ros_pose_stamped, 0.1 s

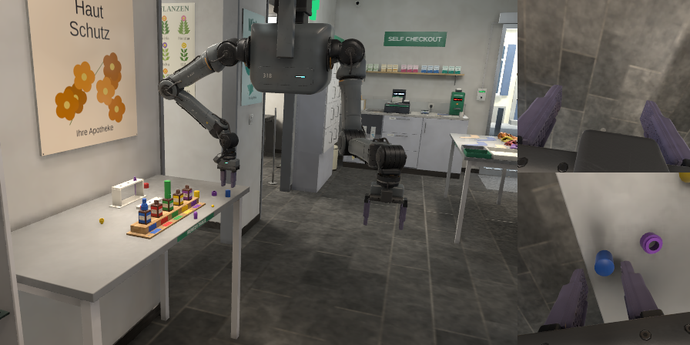R -40 -281 942, 0 0 -100, -11 -99 0, 40. L 465 420 1026, 0 0 -100, 0 -100 0, 94. Base. Camera 1745 386 1473, -93 -27 -24, -29 96 3
right_pose: {position: {x: -0.0401, y: -0.2807, z: 0.9423}, orientation: {x: 0.999, y: -0.053, z: 0.000, w: 0.001}}
right_gripper: {position: 0.0399}
left_pose: {position: {x: 0.4650, y: 0.4198, z: 1.0257}, orientation: {x: -1.000, y: 0.000, z: 0.000, w: 0.000}}
left_gripper: {position: 0.0940}
base: {forward: 0.0000, left: 0.0000, turn_left: 0.000}

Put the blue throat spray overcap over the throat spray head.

right_pose: {position: {x: -0.0395, y: -0.2816, z: 0.9303}, orientation: {x: 0.999, y: -0.052, z: 0.000, w: 0.000}}
left_pose: {position: {x: 0.4650, y: 0.4198, z: 1.0258}, orientation: {x: -1.000, y: 0.000, z: 0.000, w: 0.000}}
